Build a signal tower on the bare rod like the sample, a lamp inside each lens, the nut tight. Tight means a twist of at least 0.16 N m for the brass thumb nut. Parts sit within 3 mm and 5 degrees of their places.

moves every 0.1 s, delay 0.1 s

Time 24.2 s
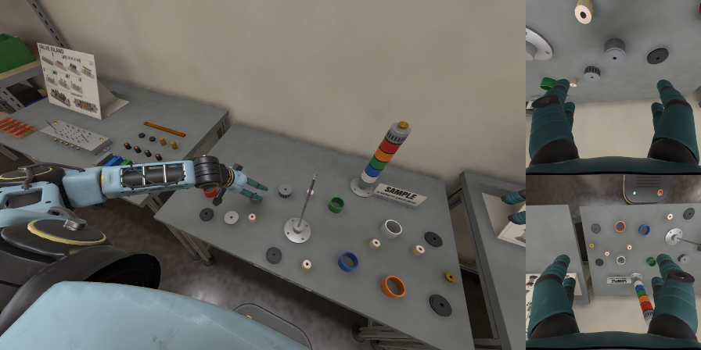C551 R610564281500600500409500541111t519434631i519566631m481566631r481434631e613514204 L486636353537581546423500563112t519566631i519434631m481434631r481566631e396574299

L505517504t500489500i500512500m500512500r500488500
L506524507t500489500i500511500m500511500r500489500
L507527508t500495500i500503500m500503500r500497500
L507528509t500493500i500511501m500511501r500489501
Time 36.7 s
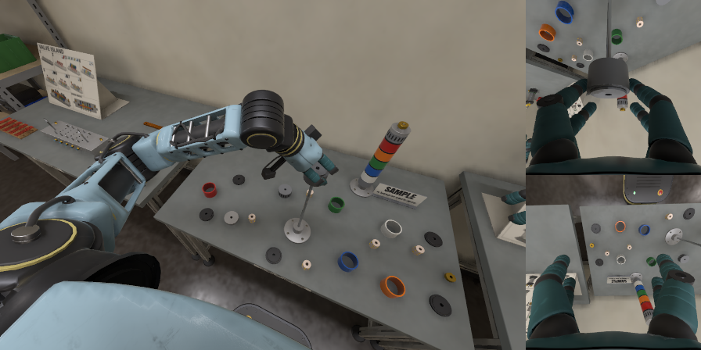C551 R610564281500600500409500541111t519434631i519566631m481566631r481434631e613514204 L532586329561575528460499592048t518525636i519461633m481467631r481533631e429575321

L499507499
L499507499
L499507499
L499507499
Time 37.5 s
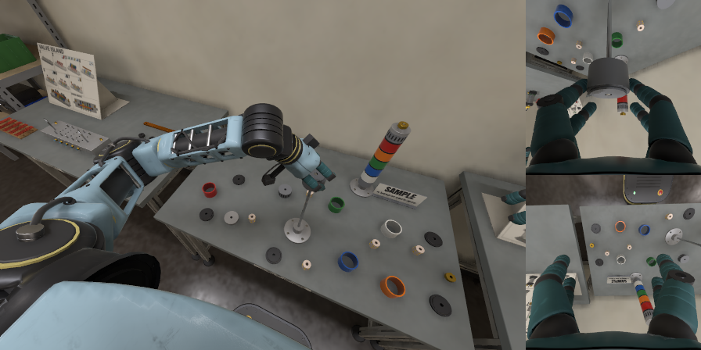C551 R610564281500600500409500541111t519434631i519566631m481566631r481434631e613514204 L533591329561575528460499592048t518525636i519461633m481467631r481533631e428577320

L499506499
L499506499
L499507499
L499507499
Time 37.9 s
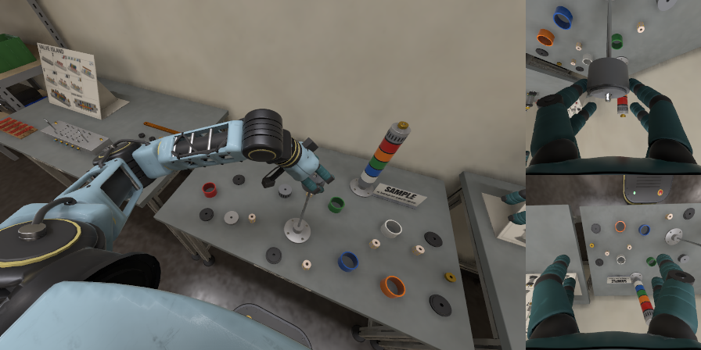C551 R610564281500600500409500541111t519434631i519566631m481566631r481434631e613514204 L533593329561575528460499592048t518525636i519461633m481467631r481533631e427578319

L499507499
L499507499
L499507499
L499507499
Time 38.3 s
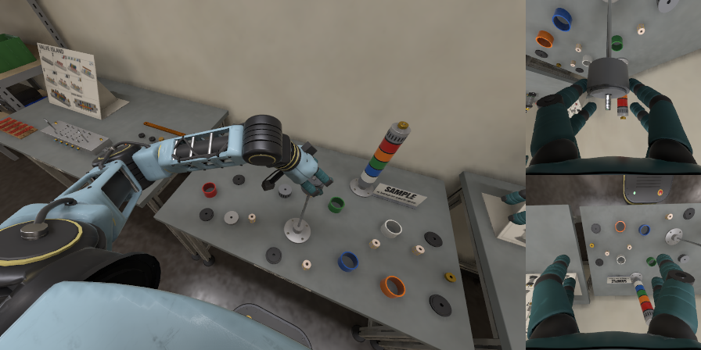C551 R610564281500600500409500541111t519434631i519566631m481566631r481434631e613514204 L532596329561575528460499592048t518525636i519461633m481467631r481533631e426579319

L499507499
L499506499
L499506499
L499507499
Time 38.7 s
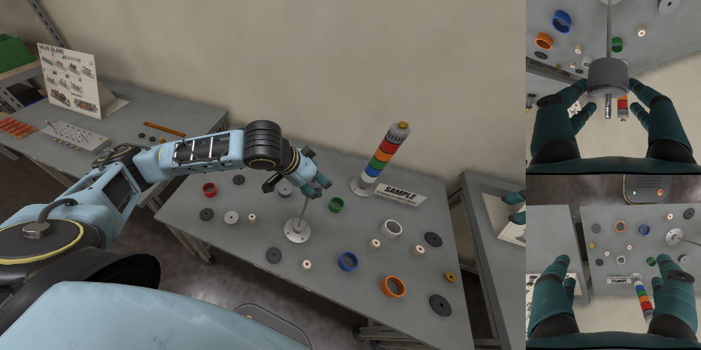C551 R610564281500600500409500541111t519434631i519566631m481566631r481434631e613514204 L532598329561575528460498592048t518525636i519461633m481467631r481533631e426580318

L499507499
L499507500
L499506500
L499507500
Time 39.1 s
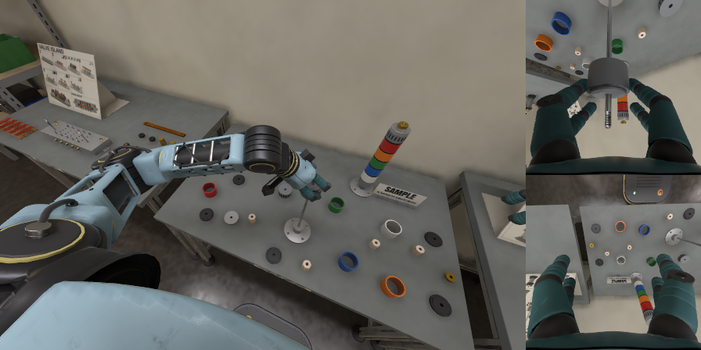C551 R610564281500600500409500541111t519434631i519566631m481566631r481434631e613514204 L533600329561575528460499592048t518525636i519461633m481467631r481533631e426580317

L499507499
L499507499
L499507499
L499507499
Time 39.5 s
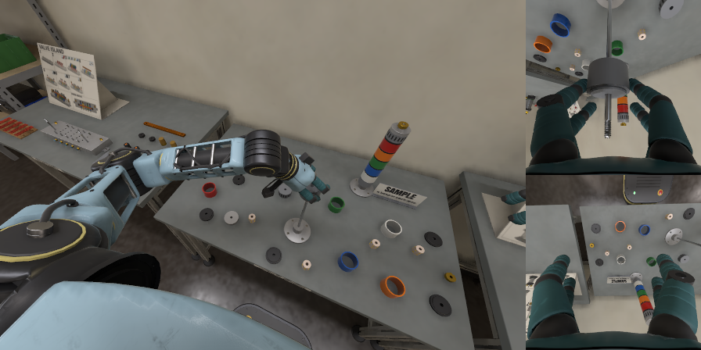C551 R610564281500600500409500541111t519434631i519566631m481566631r481434631e613514204 L533603329561575528460499592048t518525636i519461633m481467631r481533631e425581317

L499507499
L499506499
L499506499
L500506499
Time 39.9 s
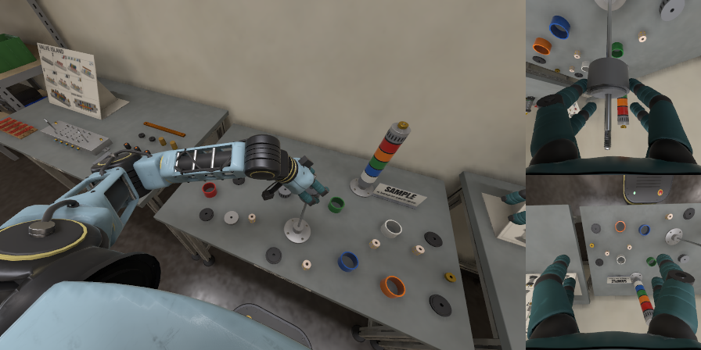C551 R610564281500600500409500541111t519434631i519566631m481566631r481434631e613514204 L532606329561575528460499592048t518525636i519461633m481467631r481533631e424582316

L500507499
L500508499
L499508499
L499507499
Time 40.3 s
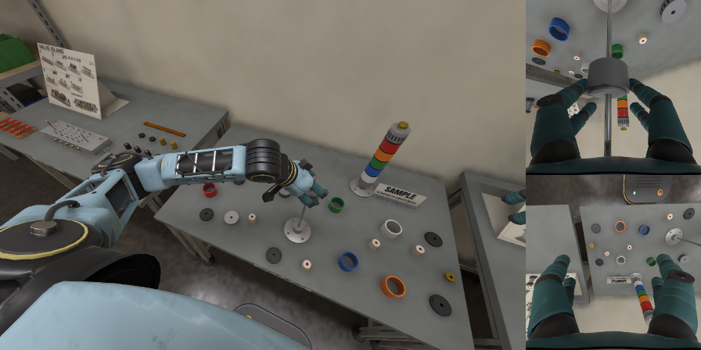C551 R610564281500600500409500541111t519434631i519566631m481566631r481434631e613514204 L533608329561575528460499592048t518525636i519461633m481467631r481533631e425583316

L499506499
L499506499
L499507499
L499508499
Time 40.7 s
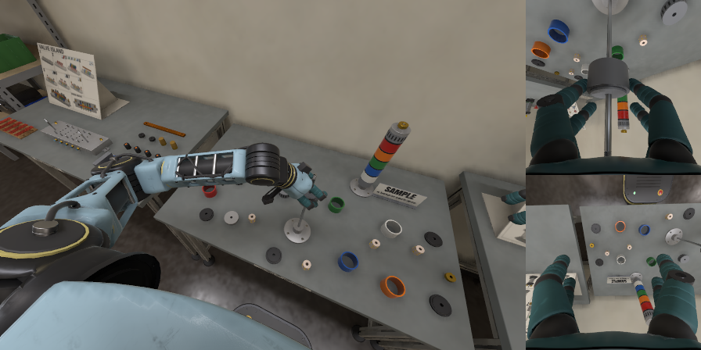C551 R610564281500600500409500541111t519434631i519566631m481566631r481434631e613514204 L533611329561575528460499592048t518525636i519461633m481467631r481533631e424584315

L498506499
hold
hold
L499500499
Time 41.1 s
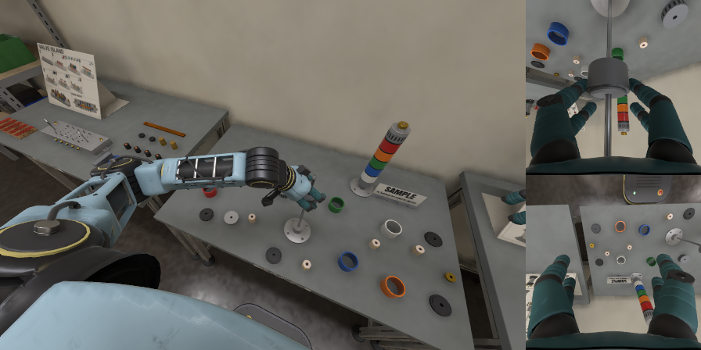C552 R609568279500600500408500540111t519434631i519566631m481566631r481434631e613519203 L531616326560575528459499591048t518525636i519461633m481467631r481533631e422588311

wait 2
L499501499
L499503499
L499508500
L499512500
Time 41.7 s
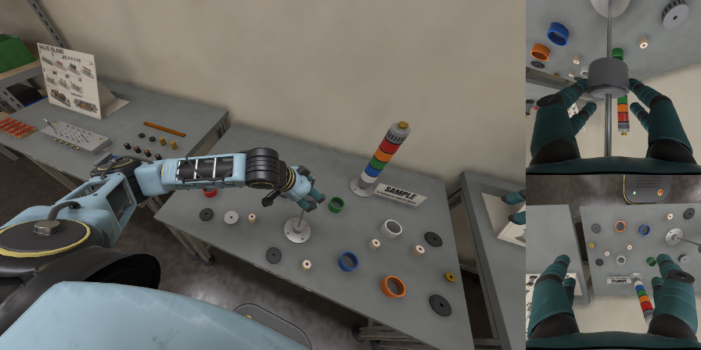C551 R610564281500600500409500541111t519434631i519566631m481566631r481434631e613514204 L532613329561575528460499592048t518525636i519461633m481467631r481533631e423585314

L499517499
L499520498
L499521499
L499522499
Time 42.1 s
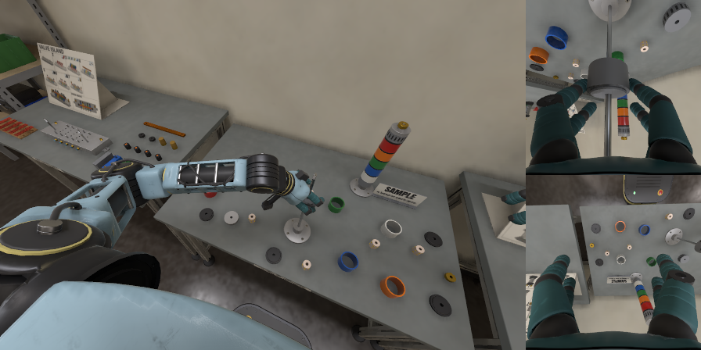C551 R610564281500600500409500541111t519434631i519566631m481566631r481434631e613514204 L532619329561575528460499592048t518525636i519461633m481467631r481533631e423587312

L500522499
L500522499
L500522499
L499522499
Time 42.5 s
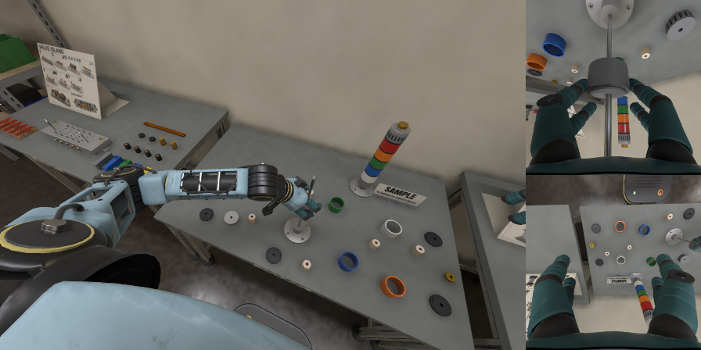C551 R610564281500600500409500541111t519434631i519566631m481566631r481434631e613514204 L533626329561575528460499592048t518525636i519461633m481467631r481533631e423589311

L499522499
L499522499
L499522499
L499522498
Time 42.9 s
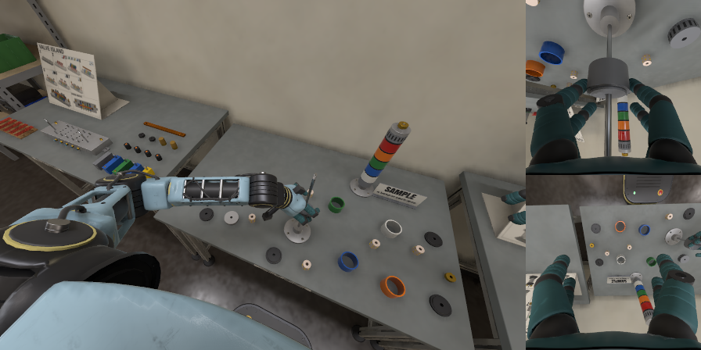C551 R610564281500600500409500541111t519434631i519566631m481566631r481434631e613514204 L533634329561575528460499592048t518525636i519461633m481467631r481533631e423591309

L499522498
L500522499
L500523499
L499522499
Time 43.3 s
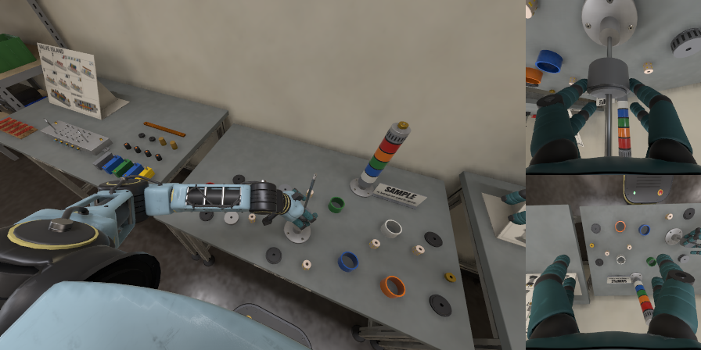C551 R610564281500600500409500541111t519434631i519566631m481566631r481434631e613514204 L533642329561575528460499592048t518525636i519461633m481467631r481533631e423594307

L499522499
L499521499
L499520499
L499517499
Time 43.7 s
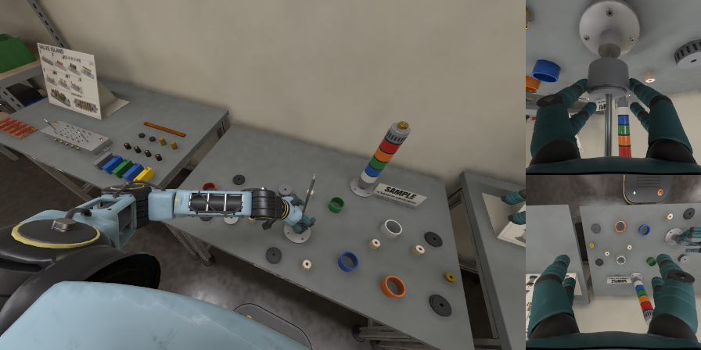C551 R610564281500600500409500541111t519434631i519566631m481566631r481434631e613514204 L533649329561575528460499592048t518525636i519461633m481467631r481533631e424596305

L499513499
L499509500
hold
hold
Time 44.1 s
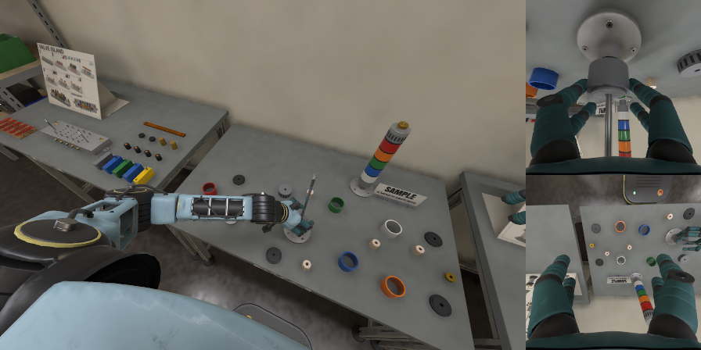C551 R610564281500600500409500541111t519434631i519566631m481566631r481434631e613514204 L533653329561575528460499592048t518525636i519461633m481467631r481533631e425597305

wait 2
L499500499
L499501499
hold
L499502500
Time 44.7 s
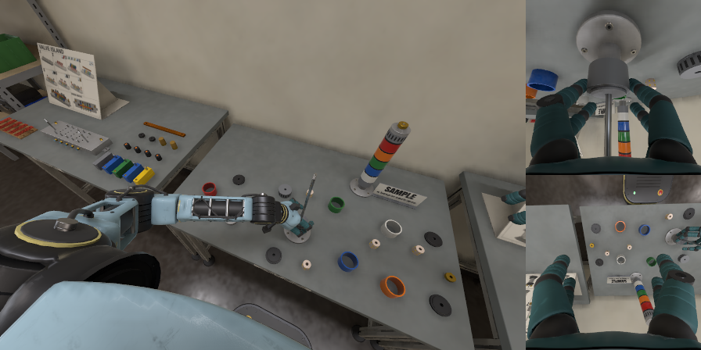C551 R610564281500600500409500541111t519434631i519566631m481566631r481434631e613514204 L532654329561575528460499592048t518525636i519461633m481467631r481533631e425597305

hold
L499502500
L499502499
L499502499
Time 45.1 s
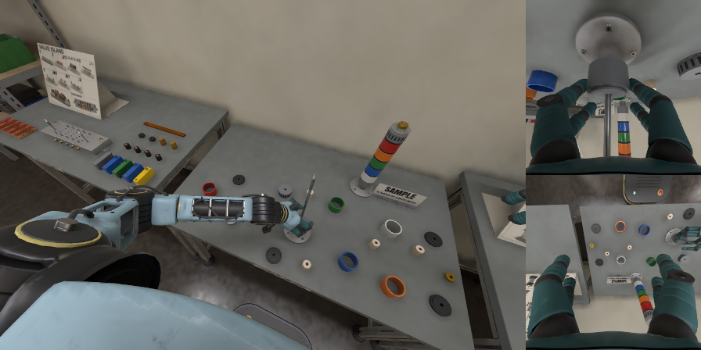C551 R610564281500600500409500541111t519434631i519566631m481566631r481434631e613514204 L532655329561575528460499592048t518525636i519461633m481467631r481533631e425597304

L499502499
L499502500
L499503500
L499503499
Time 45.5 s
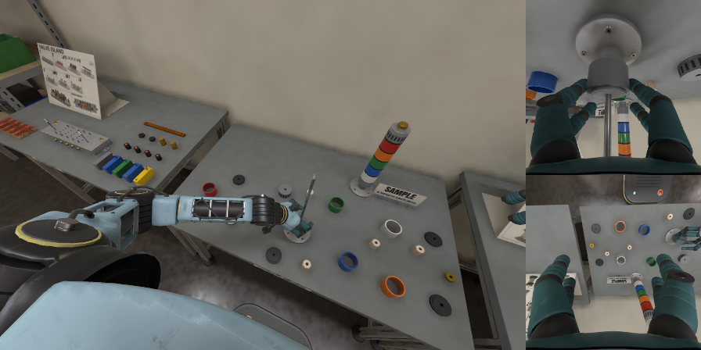C551 R610564281500600500409500541111t519434631i519566631m481566631r481434631e613514204 L532656329561575528460499592048t518525636i519461633m481467631r481533631e425597304

L499499499
hold
hold
hold
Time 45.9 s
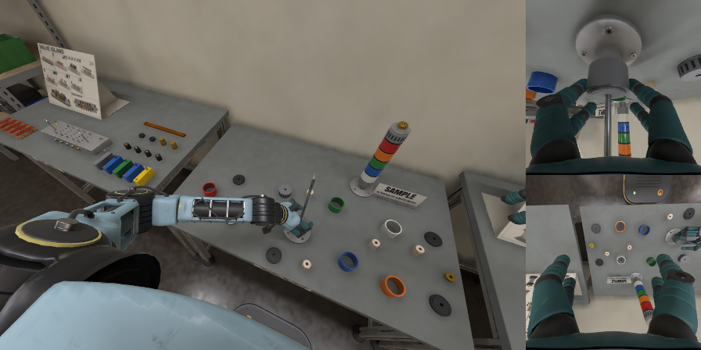C551 R610564281500600500409500541111t519434631i519566631m481566631r481434631e613514205 L532656329561575528460499592048t518525636i519461633m481467631r481533631e425597304

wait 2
Lt500494499i500509499
Lt500499500i500501500
Lt500502500i500498500m500498500r500502500
Lt500504499i500496500m500496500r500505500
Lt500511497i500491500m500490500r500510500
Lt500525494i500478499m500480500r500520500
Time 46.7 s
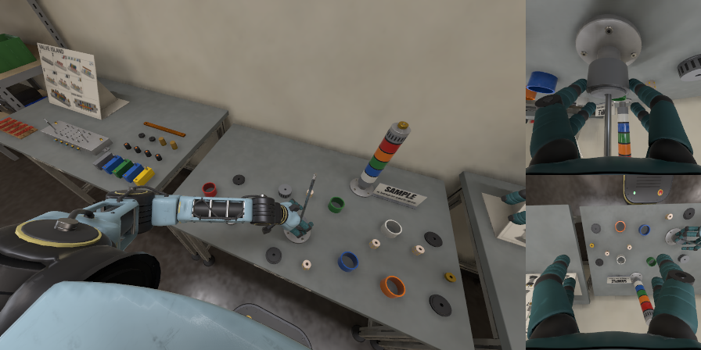C551 R610564281500600500409500541111t519434631i519566631m481566631r481434631e613514204 L532655329561575528460499592053t518528636i519458632m481466631r481534631e425597304

Lt500522496i500478499m500480500r500519500
Lt500512498i500487499m500489500r500511500
Lt500502500i500499499m500499500r500501500
Lt500498500i500506499m500505500r500495500
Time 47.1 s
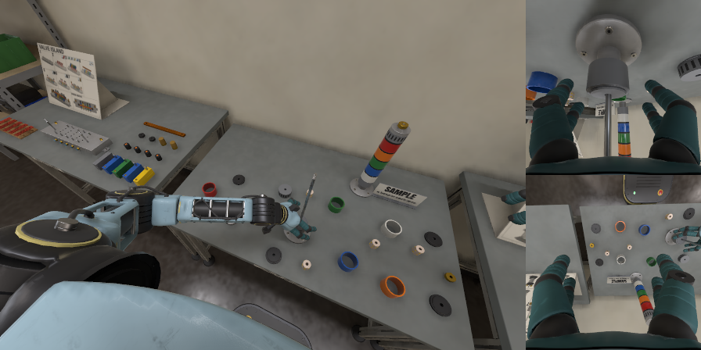C551 R610564281500600500409500541111t519434631i519566631m481566631r481434631e613514204 L532655329561575528460499592097t518551631i519437632m481447631r481553631e425597304

Li500508499
Li500509499
Li500509500
hold
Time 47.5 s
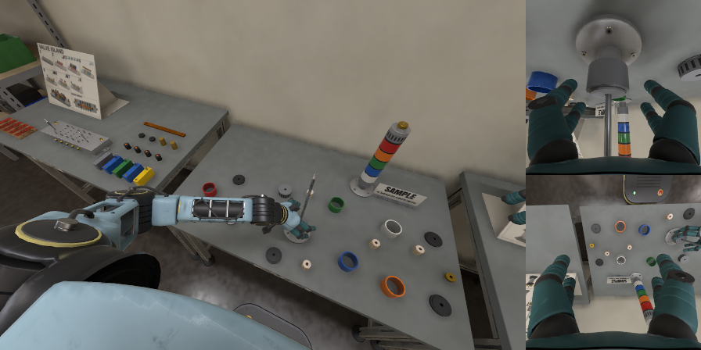C551 R610564281500600500409500541111t519434631i519566631m481566631r481434631e613514204 L532655329561575528460499592087t518549631i519445631m481451631r481549631e425597304

Li500504500
L496499498
L491497496
L482495491
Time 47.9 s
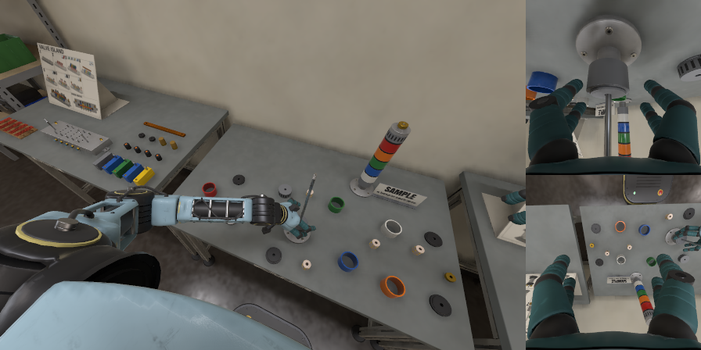C551 R610564281500600500409500541111t519434631i519566631m481566631r481434631e613514204 L531655328561575528460499592081t518549631i519452631m481451631r481549631e424597304

L472493487
L464491484
L459490483501499500500
L455491486500496500500
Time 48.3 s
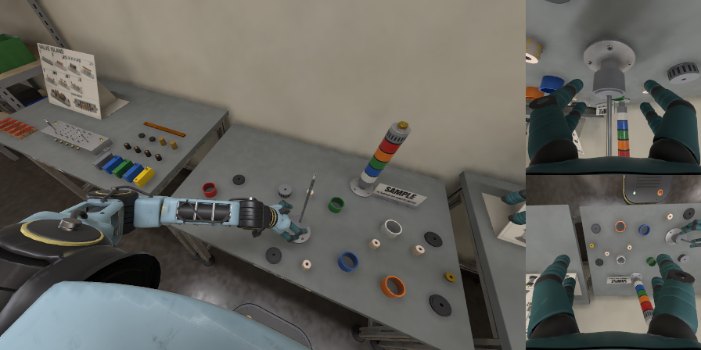C551 R610564281500600500409500541111t519434631i519566631m481566631r481434631e613514204 L521653324560574528460498591080t518549631i519452631m481452631r481548631e414593301

L453493491500493500500
L451495500500491500500
L451498507500490500500
L452500512500490500500
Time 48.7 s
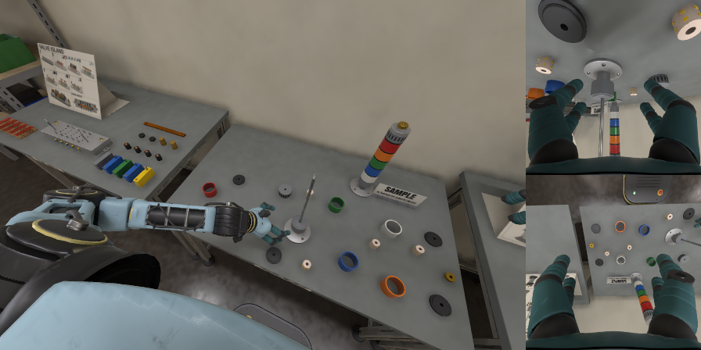C551 R610564281500600500409500541111t519434631i519566631m481566631r481434631e613514205 L505651323558574534451498587080t518549631i519452631m481452631r481548631e401585297

L452501514500490500500
L453501516500490499500
L453501517500490500500
L453501518500489500500
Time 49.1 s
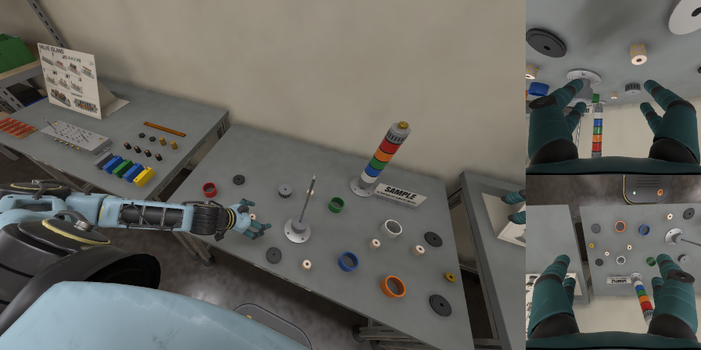C551 R610564281500600500409500541111t519434631i519566631m481566631r481434631e613514205 L490651329554574540442499581080t518549631i519452631m481452631r481548631e393575294

L453501518500489500500
L453501517500489500500
L453501517500489500500
L453500516500490500500
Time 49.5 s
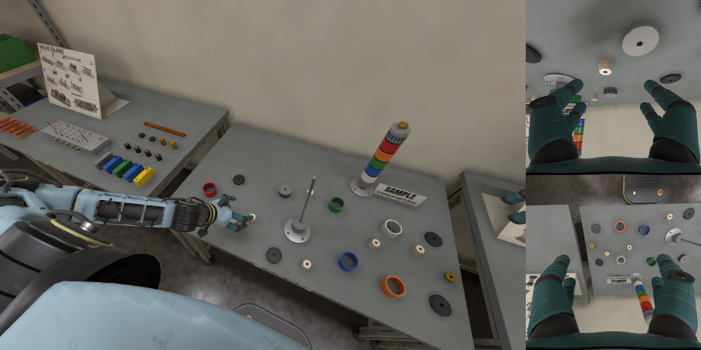C551 R610564281500600500409500541111t519434631i519566631m481566631r481434631e613514205 L476651334549574545433499574080t518549631i519452631m481452631r481548631e389568292

L453499515500490500500
L454499515500490500500
L454500515500489500500
L456500515500490500500
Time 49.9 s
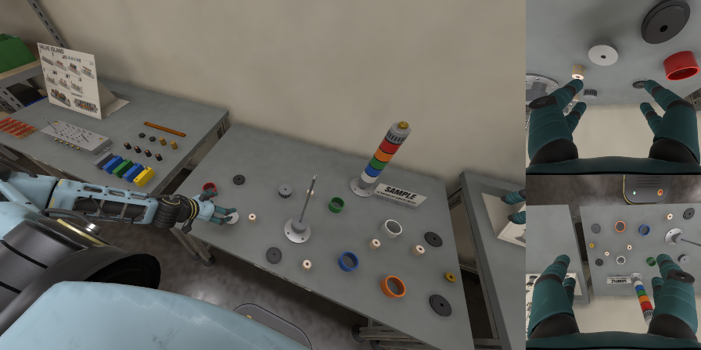C551 R610564281500600500409500541111t519434631i519566631m481566631r481434631e613514205 L459651340543574551424499565080t518549631i519452631m481452631r481548631e386555291

L459500514500490500500
L467500511500492500500
L476501507500494500500
L486500504
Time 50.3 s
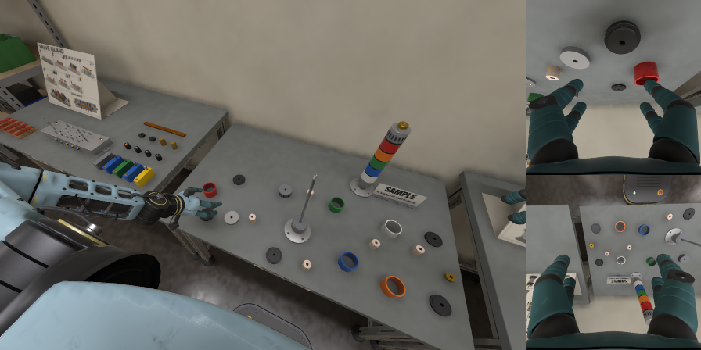C551 R610564281500600500409500541111t519434631i519566631m481566631r481434631e613514205 L447652345538574555418500557080t518549631i519452631m481452631r481548631e386550291

hold
hold
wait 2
R501500498
R505504497501500500500
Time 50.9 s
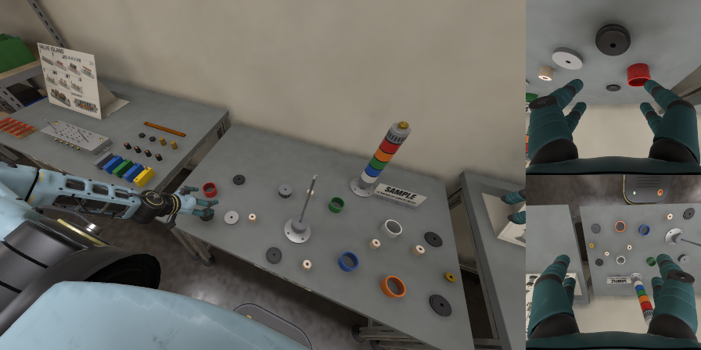C551 R610564281500600500409500541111t519434631i519566631m481566631r481434631e613514205 L445652345537574555417500556080t518549631i519452631m481452631r481548631e386549291

R514511495504500499500e504510490
R525522492507500499500e507518481
R534535489510499498500e510529473
R536549488512497498500e512541469
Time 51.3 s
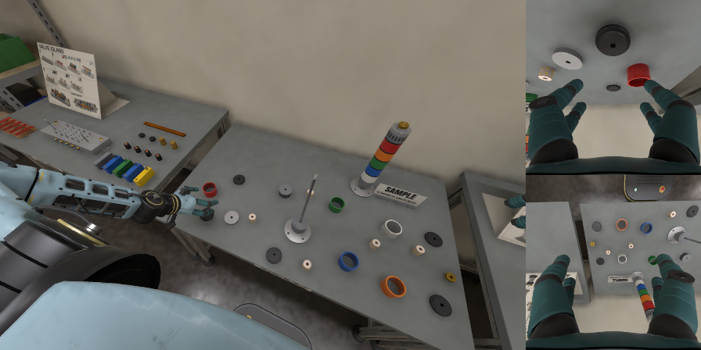C551 R614567280500600503409499541111t519434631i519566631m481566631r481434631e615517202 L445652345538574555417500556080t518549631i519452631m481452631r481548631e386549291

R531564491513495497500e513554470
R520577497513493496500e512564475
R505587506513492494500e509570482 L500500499
R486591515512491493500
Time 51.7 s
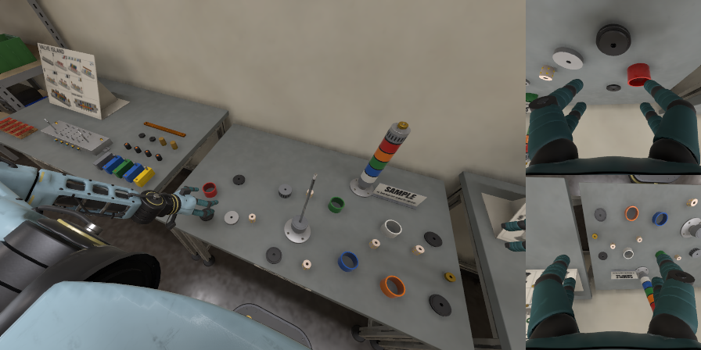C551 R626590278502598519407495535111t519434631i519566631m481566631r481434631e619539190 L445652345537574555417500556080t518549631i519452631m481452631r481548631e386549291

R465589525513489492500e503573504
R445579534515487492500e500567513
R426563541518484493500e497557521
R410546545521481495500e494554527
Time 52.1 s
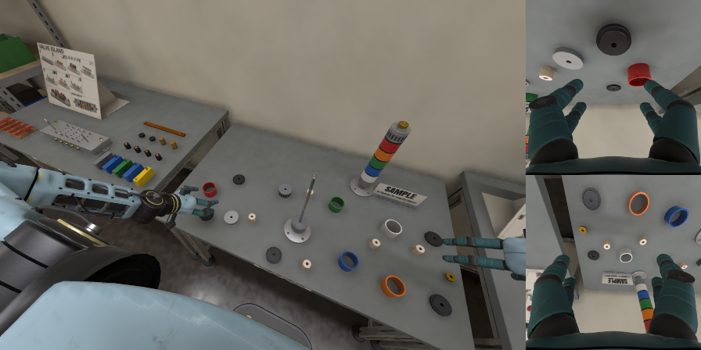C551 R615618286507594533403499523111t519434631i519566631m481566631r481434631e620563193 L445651345537574555417500556080t518549631i519452631m481452631r481548631e386549291

R402527543522479497500e492548530
R401512538522479499500e491539530
R409501529521480500500e492531528
R424495520518483501500e493522523
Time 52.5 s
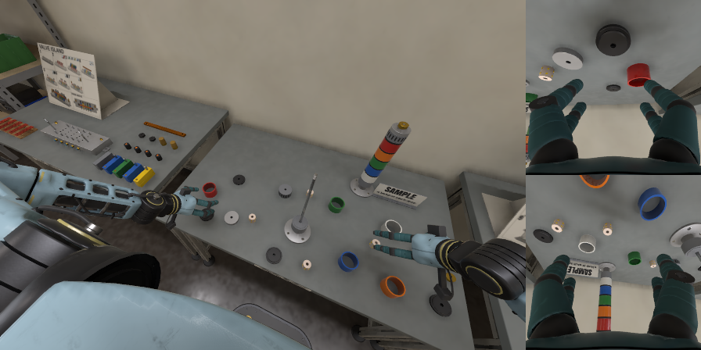C551 R584628301501584555400500500111t519434631i519566631m481566631r481434631e617578203 L445652345537574555417500556080t518549631i519452631m481452631r481548631e386549291

R445493512513487502500e495515517
R467494506508492502500e497507510
hold
hold
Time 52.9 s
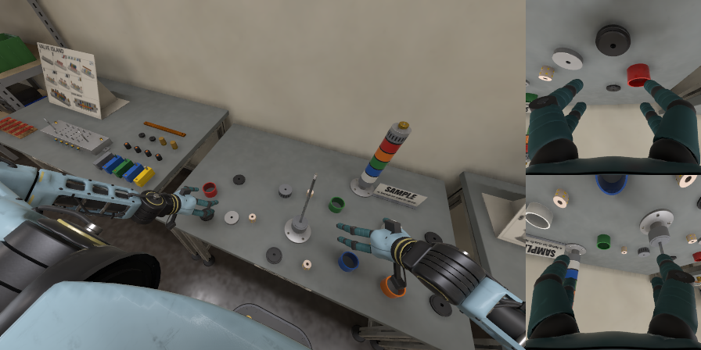C551 R567626306491575565401500487111t519434631i519566631m481566631r481434631e616581208 L445652345537574555417500556080t518549631i519452631m481452631r481548631e386549291

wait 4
R500500498
hold
hold
R500499498
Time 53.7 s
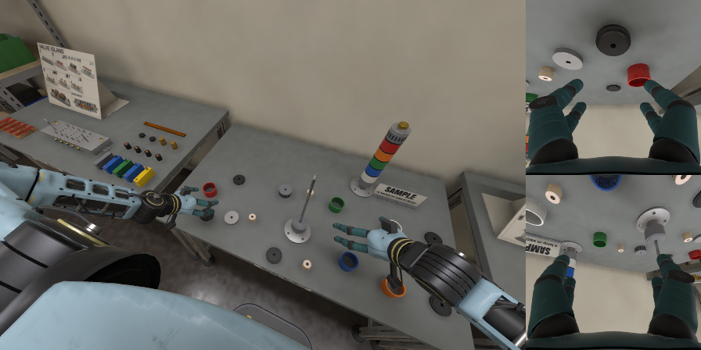C551 R566626305491574566401500486111t519434631i519566631m481566631r481434631e616581207 L445652345537574555417500556080t518549631i519452631m481452631r481548631e386549291

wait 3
R497503498t500512500i500488500m500488500r500512500
R493507497
R485516495t500511500i500489500m500489500r500511500
R478523494500499500500t500511499i500490499m500490499r500510499
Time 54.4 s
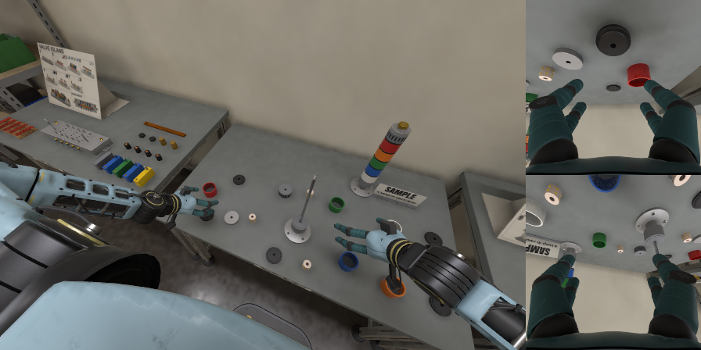C551 R565627305490575566401500486098t519443632i519558632m481558632r481442632e616582207 L445652345537574555417500556080t518549631i519452631m481452631r481548631e386549291

R472528492500498500500t500511500i500489500m500489500r500511500
R470529491t500511500i500489500m500489500r500511500
R469528491500498500500t500512500i500488500m500489500r500511500
R470528491t500512500i500489500m500489500r500511500
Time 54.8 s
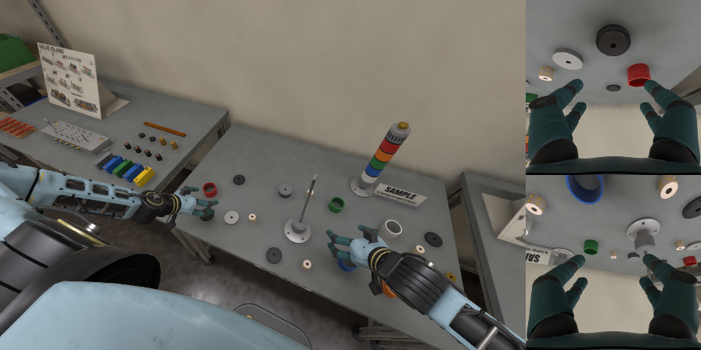C551 R556637303489575566401500484070t519458631i519544631m481544631r481456631e610591209 L445652345537574555417500556080t518549631i519452631m481452631r481548631e386549291

R470528491500498500500t500505500i500489500m500489500r500511500
R470529490t500505500i500495500m500495500r500505500
R470529490500498500500i500495500m500495500r500505500
R471530490t500504499i500495499m500495499r500505499
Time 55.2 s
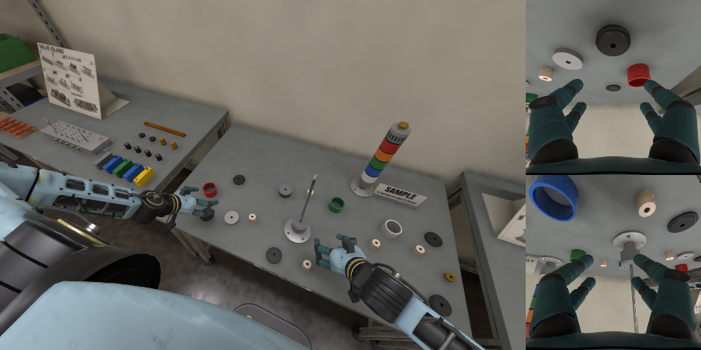C551 R546646300488575565402500482050t519467631i519534631m481534631r481466631e604598209 L445652345537574555417500556080t518549631i519452631m481452631r481548631e386549291

R474531491t500509498i500486497m500486497r500514497
R478533492t500501500i500499500m500499500r500501500
R484536494t500498501
R490538496
